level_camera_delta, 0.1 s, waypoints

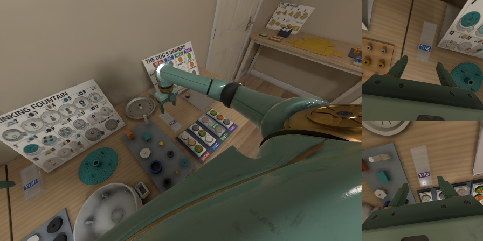R -69 493 456, 0 100 -1, 72 0 69, 74. L -649 488 46, -26 93 27, 71 0 70, 74. Base. Camera 637, 0 80 60, 100 0 0

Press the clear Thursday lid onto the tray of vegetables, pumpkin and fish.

R500500499501502500500 L500500500 B500500500
